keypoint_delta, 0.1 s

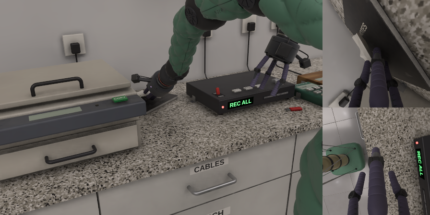R 286 311 892, -42 90 -11, -65 -21 73, 60. L -69 416 1143, -44 62 65, 35 79 -51, 28. Camera 454, -2 38 93, 100 4 0

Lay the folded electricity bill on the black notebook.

L506502490502503499499496503
